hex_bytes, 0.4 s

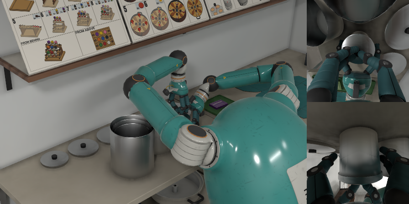R 121 1062 1783, -60 57 -55, 68 0 -74, 102, tips 0 -60 145, 12 59 146, -12 60 147. L 118 996 1778, 5 100 -4, -68 6 73, 0, tips 0 9 142, 12 -6 144, -12 -12 146. Base. Camera 1110, 1 47 88, 100 -1 0

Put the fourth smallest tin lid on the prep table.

8008008008008008004368008268018007A47FF8007BA7FF800800800800800800FF7800800800800800800800800800800800800
